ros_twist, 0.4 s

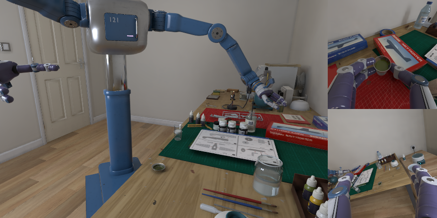R 583 -315 1031, 62 77 -14, 69 -62 -37, 126, tips 0 -75 146, 12 74 147, -12 74 147. L 532 705 851, 84 7 -53, 9 -100 0, 27, tips 0 22 145, 12 -23 146, -12 -21 145. Camera 1170 -185 1086, -89 37 -26, 38 93 0

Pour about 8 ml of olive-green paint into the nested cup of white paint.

right_twist: {linear: {x: 0.001, y: 0.000, z: 0.023}, angular: {x: 0.00, y: 0.00, z: 0.00}}
right_gripper: {position: 0.126}
right_thumb: {thumb_x: 0.000, thumb_y: 0.000, thumb_z: 0.000}
right_index: {index_x: 0.000, index_y: 0.000, index_z: 0.000}
right_middle: {middle_x: 0.000, middle_y: 0.000, middle_z: 0.000}
left_twist: {linear: {x: 0.000, y: 0.001, z: 0.023}, angular: {x: 0.00, y: 0.00, z: 0.00}}
left_gripper: {position: 0.012}
left_thumb: {thumb_x: 0.000, thumb_y: 0.000, thumb_z: 0.000}
left_index: {index_x: 0.000, index_y: 0.000, index_z: 0.000}
left_middle: {middle_x: 0.000, middle_y: 0.000, middle_z: 0.000}
